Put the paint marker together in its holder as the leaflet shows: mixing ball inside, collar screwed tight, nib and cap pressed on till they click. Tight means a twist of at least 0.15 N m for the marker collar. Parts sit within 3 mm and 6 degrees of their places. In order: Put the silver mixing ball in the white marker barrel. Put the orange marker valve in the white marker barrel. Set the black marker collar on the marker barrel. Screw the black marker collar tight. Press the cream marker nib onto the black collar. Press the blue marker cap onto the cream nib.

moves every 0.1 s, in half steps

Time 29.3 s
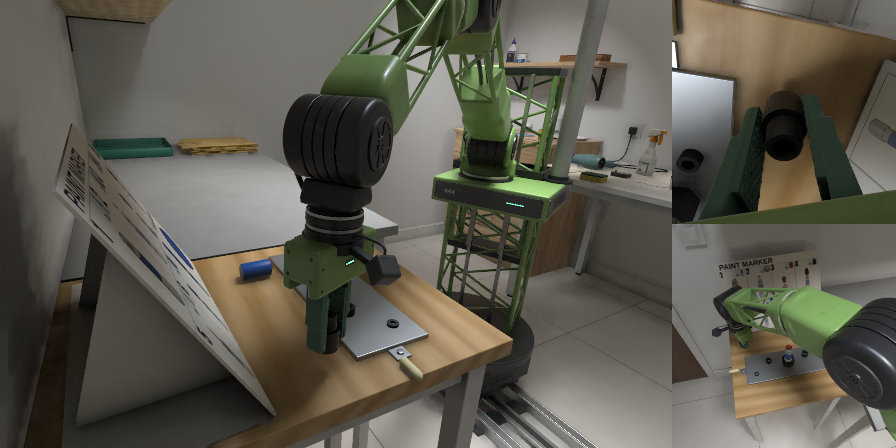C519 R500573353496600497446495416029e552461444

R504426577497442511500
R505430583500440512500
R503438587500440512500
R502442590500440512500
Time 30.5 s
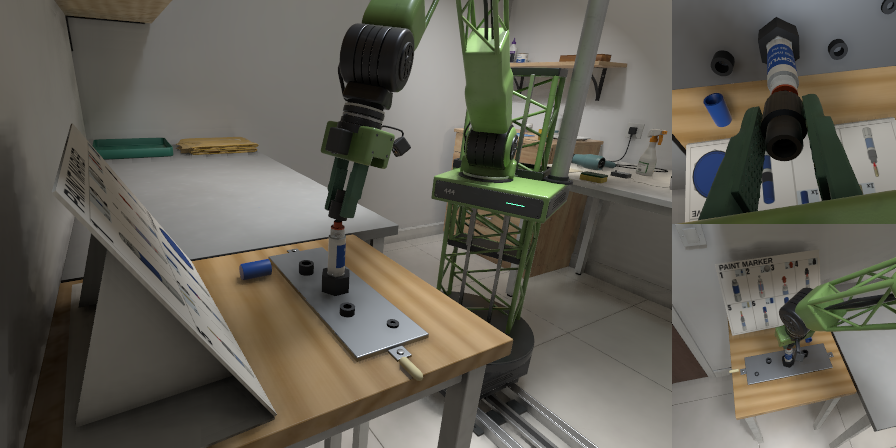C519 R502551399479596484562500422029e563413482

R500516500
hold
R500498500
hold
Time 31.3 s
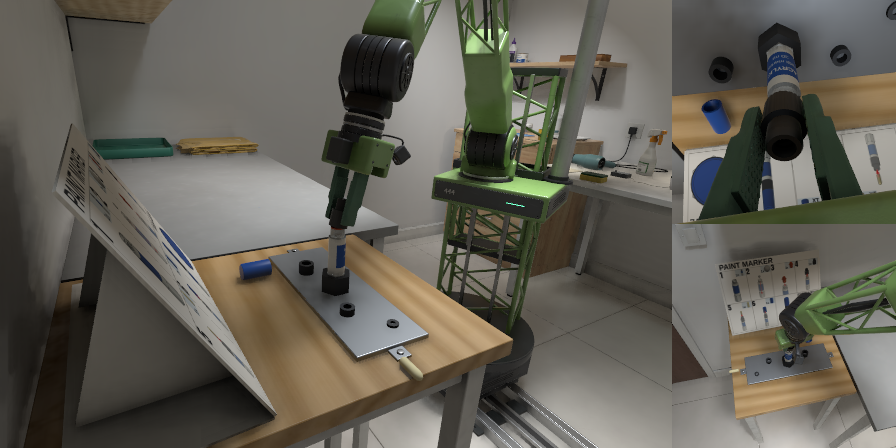C519 R503554399479596484562500421029e562414481

R494506494501500497500
R496506498507500491500
R500508500513500483500
R503506501520500474500
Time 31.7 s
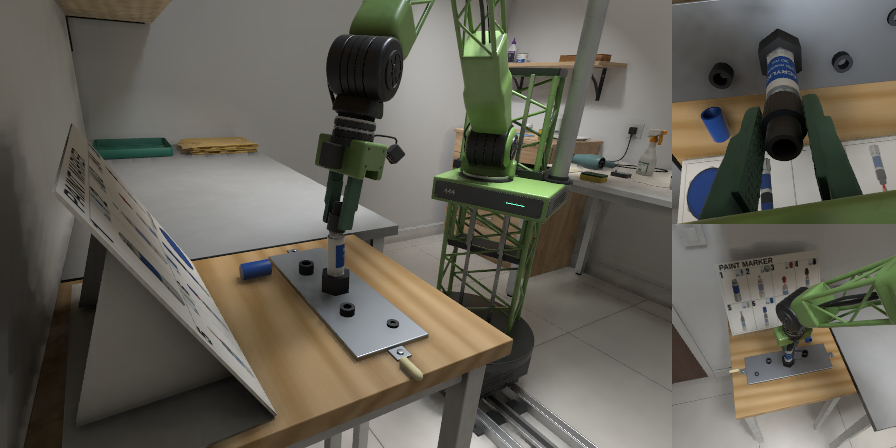C519 R502555398488599491562500421029e559417479

R504504502522500471500
R504502502514498480500
hold
hold
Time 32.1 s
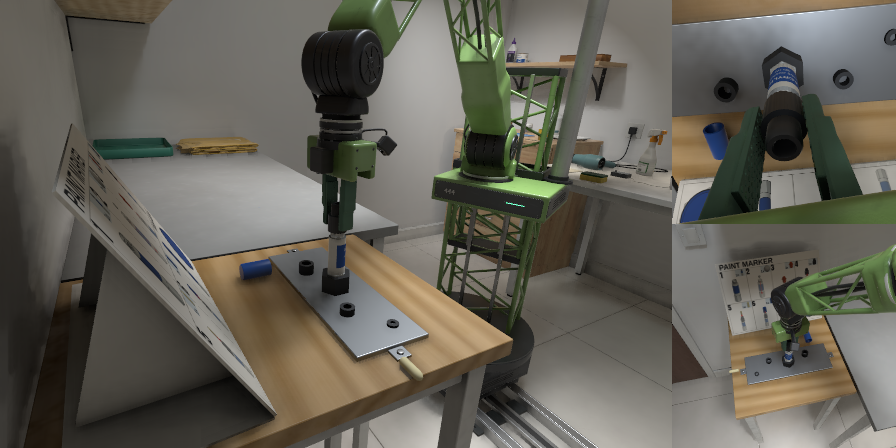C519 R503556399500600499562499422029e555422476

hold
hold
R500500500
R500504500
R500508500
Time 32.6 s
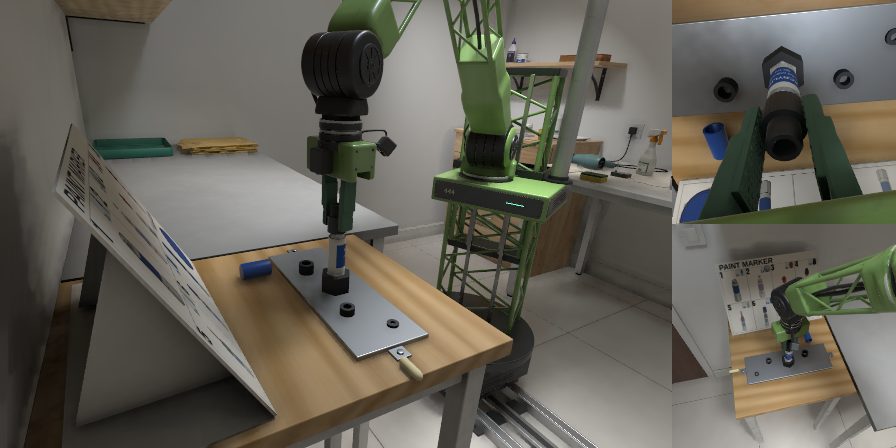C519 R503556399499600499562499422029e555422475

R500508500501518502500
R500506500500552500500
R500506500500574500500
R500506500502578499500
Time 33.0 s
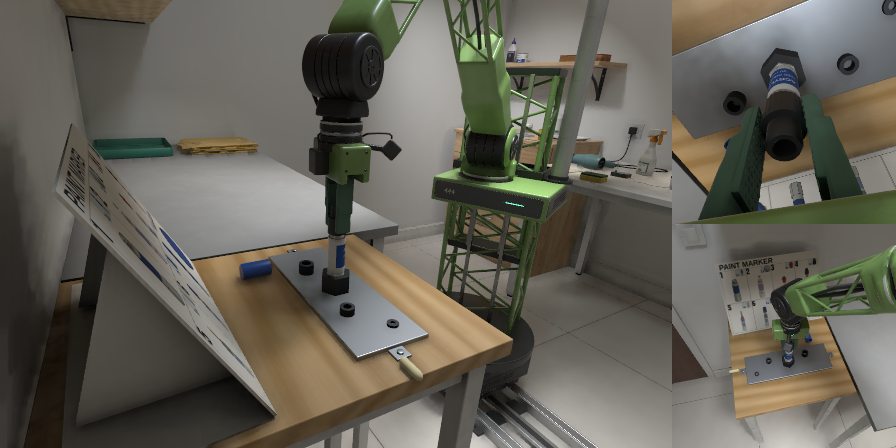C519 R502556399499600499533500406029e555422475

R500506500502578499500
R500506500500580500500
R500506500500580500500
R500506500500580500500
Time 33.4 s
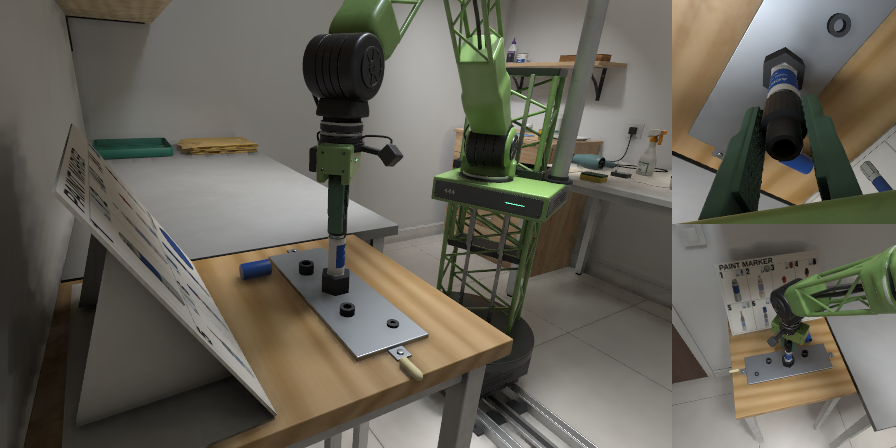C519 R502557399499600500474500403029e555423475

R500506500500580500500
R500506500500580500500
R499506498499580498500
R501506497499580498500
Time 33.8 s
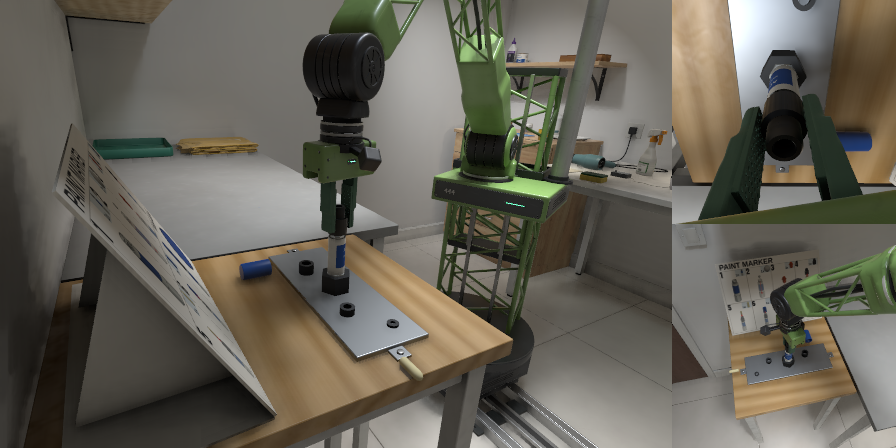C519 R502557399499600501428500430029e555423475

R501506497500580500500
R500506500500580500500
R500506500499580498500
R500506500499580498500
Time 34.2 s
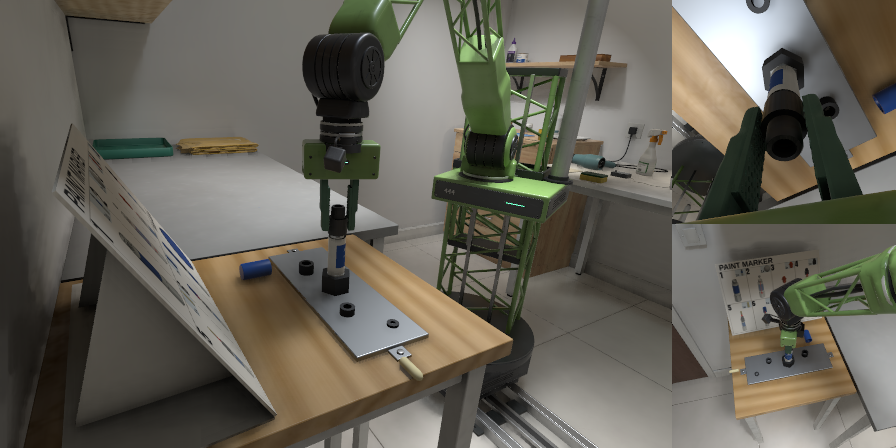C519 R502557400500600501400500492029e555423475

R500506500500580500500
R500506500500580500500
R500506500500580500500
R500506500499578498500
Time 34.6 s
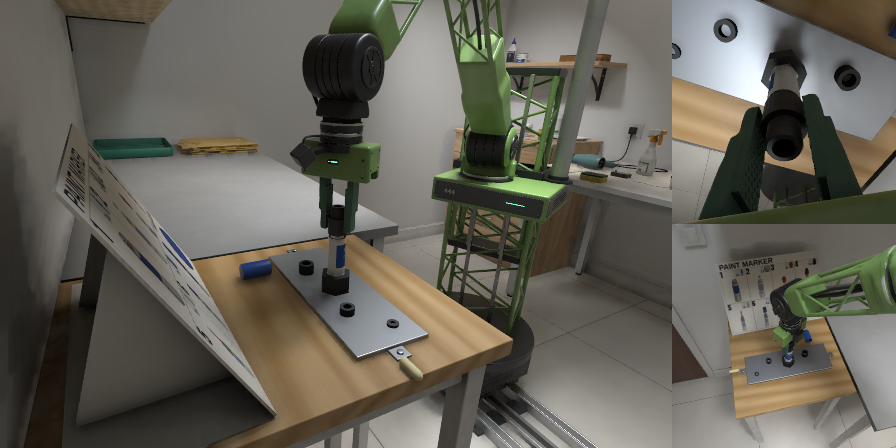C519 R502557400500600501414500550029e555423475

R500506500499578498500
R500506500500580500500
R499506498500580500500
R499506498500580500500
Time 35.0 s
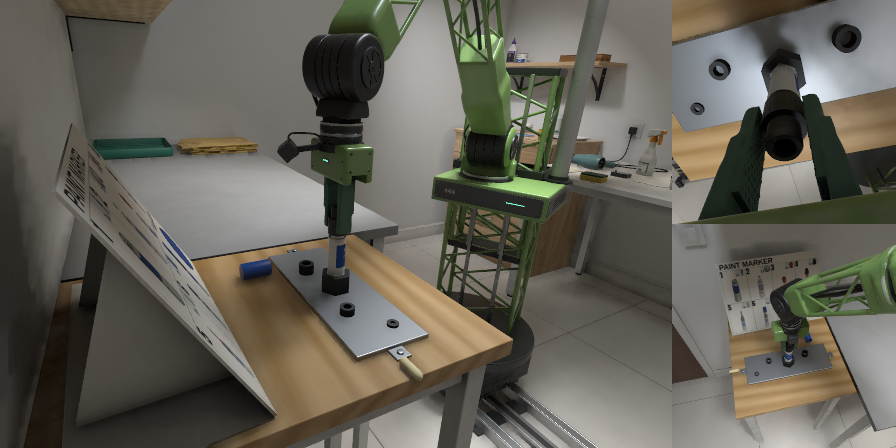C519 R503557400501600500457500590029e555423475

R500506500500580500500
R500506500500580500500
R500506500500580500500
R499506498500580500500
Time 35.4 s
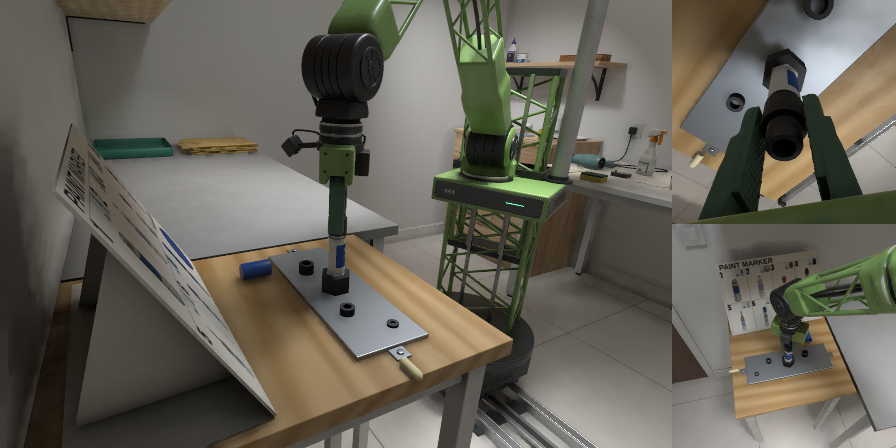C519 R503557400501600500509500600029e555423475

R499506498498580501500
R499506498498580501500
R499506498498580501500
R499506498500580500500
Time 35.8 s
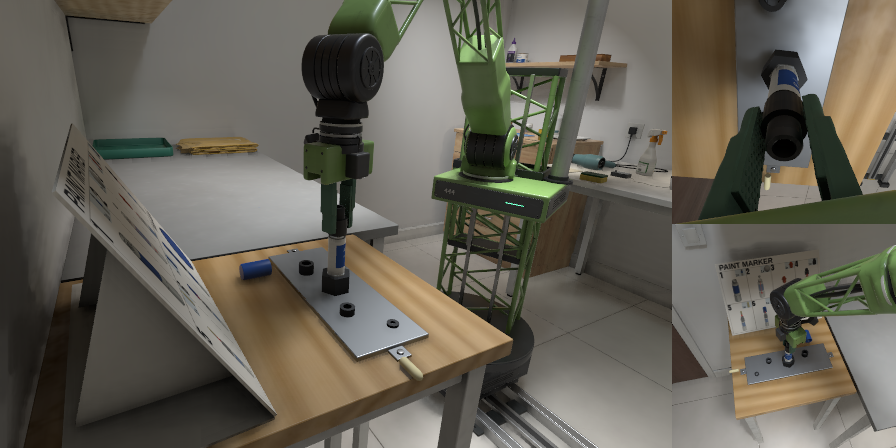C519 R503557400501600499565500576029e555423475

R499506498500580500500
R499508498498580501500
R500508500498580501500
R498508501498580501500
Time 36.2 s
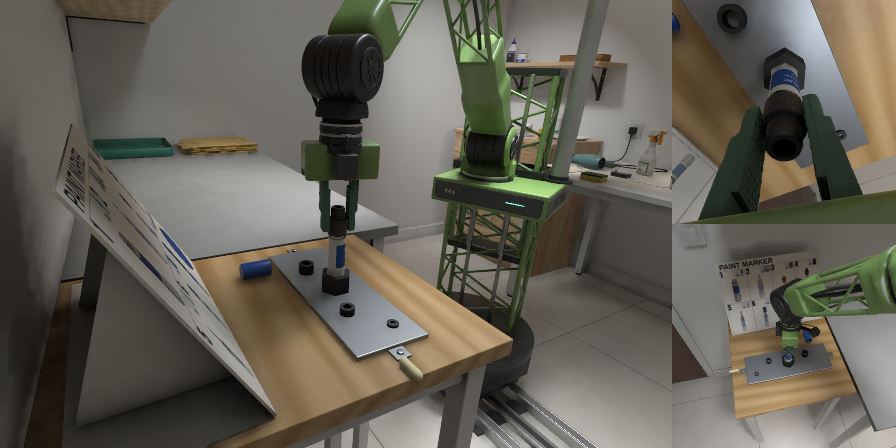C519 R503557399500600499598500518029e555423475

R497508499500580500500
R499508498500576500500
R499508498500552500500
hold
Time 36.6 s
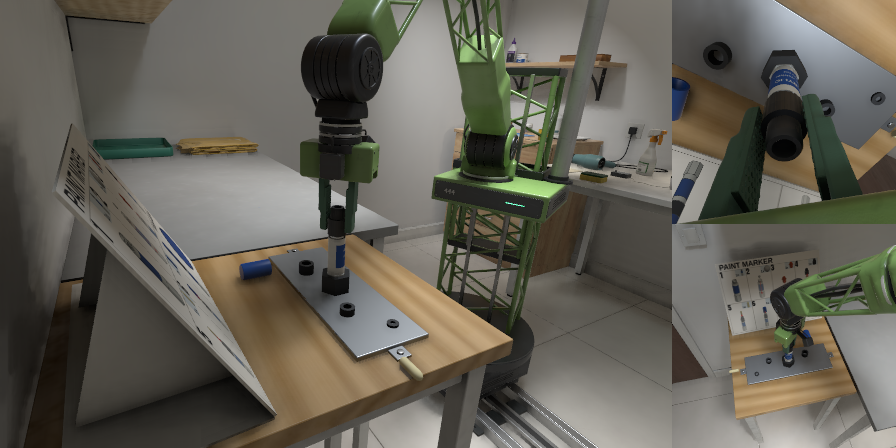C519 R503557399500600499595500469029e554423475

hold
R500506500498468501515
R500504500498434501511
R498502501500422500500
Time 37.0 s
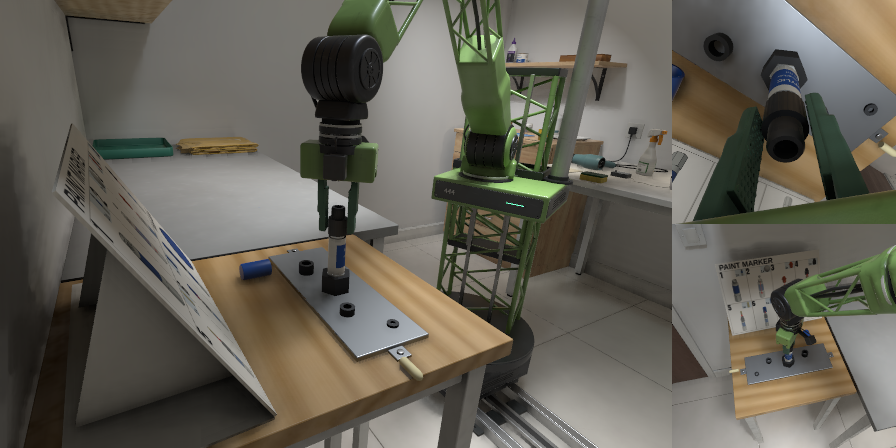C519 R503557399500600499599500490039e554423475

R498498501500420500500
R500498500498420501500
R500500500498420501500
R500500500500420500500
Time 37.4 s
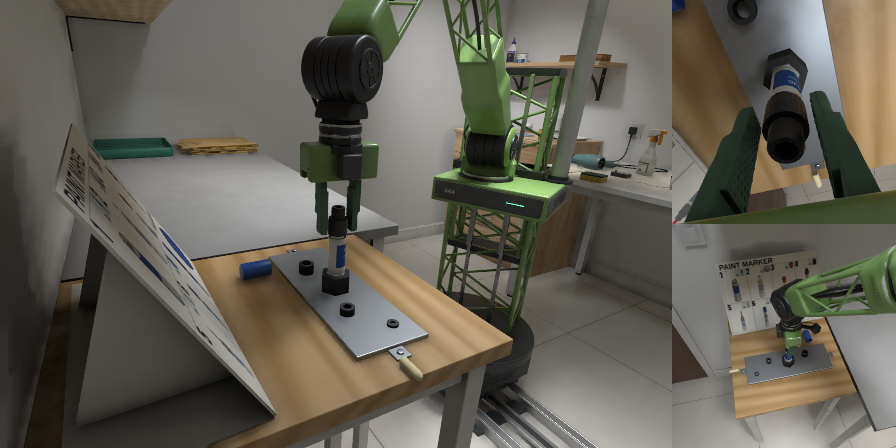C519 R503557400500600499590500543040e554423475

R499500498500422500500
R502500499500422500500
R500500500500420500500
R500500500500420500500
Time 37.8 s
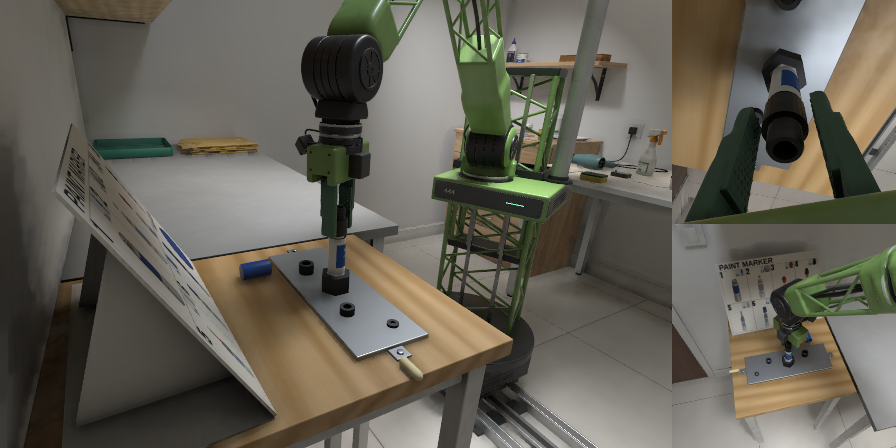C519 R503557400501600499542500591040e554423475

R500500500500422500500
R500500500500422500500
R500500500500420500500
R500500500500420500500
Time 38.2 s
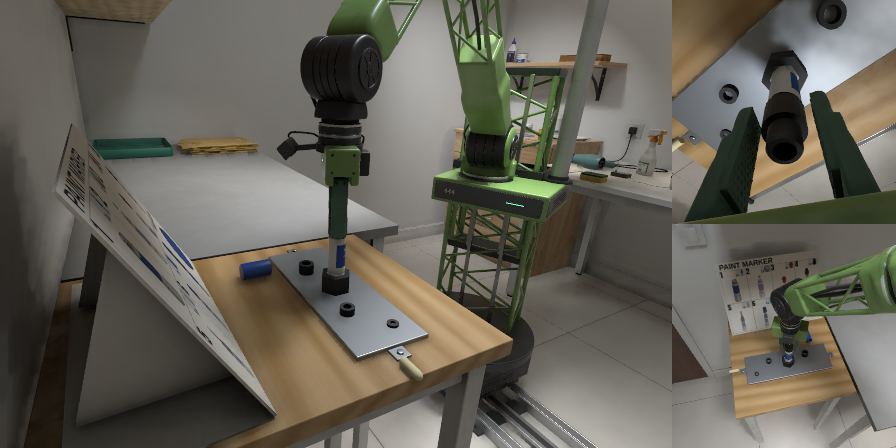C519 R503557400501600500490500599040e554423475

R500500500500420500500
R500500500498420501500
R501500502498422501500
R501500502500422500500
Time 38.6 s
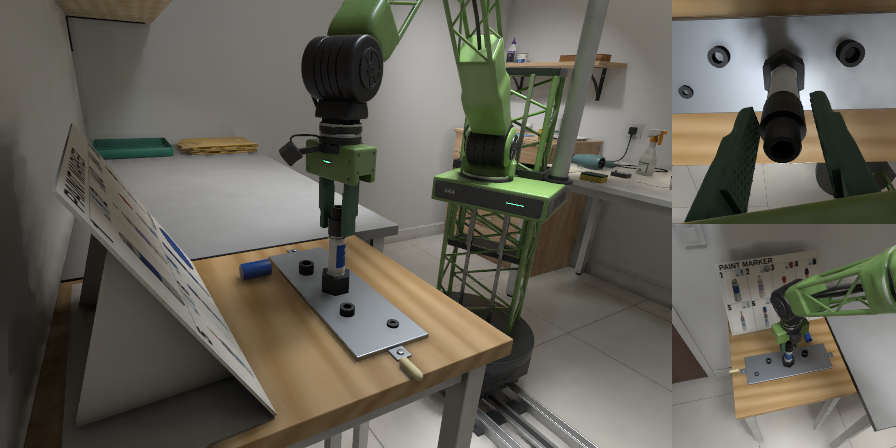C519 R503557400501600500434501575040e555423475

R499502498500420500500
R499500498501420502500
R500498500501422502500
R500500500500422500500
